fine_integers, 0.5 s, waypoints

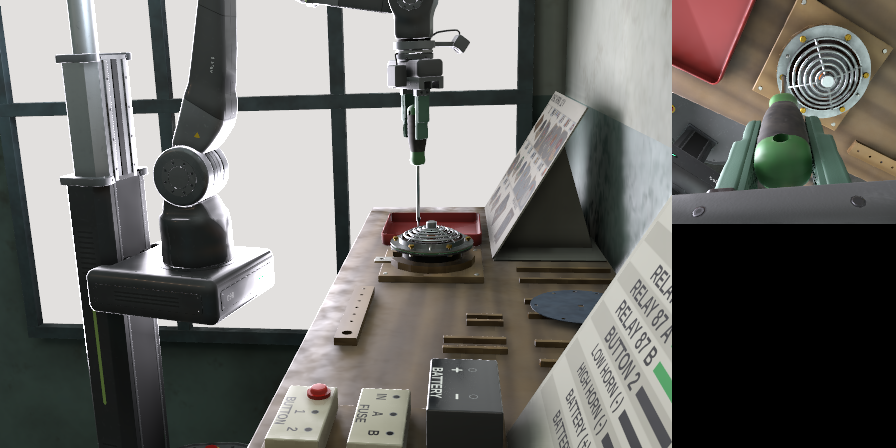R 525 -5 231, 0 0 -100, 72 -69 0, 31. Base. Camera 893 -1253 378, -38 90 -23, 92 38 -4
52483,-468,23054,28861,12331,18,3142,0,0,0

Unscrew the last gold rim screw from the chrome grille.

52342,-395,23243,31062,-4824,50,2141,7,-9,-1
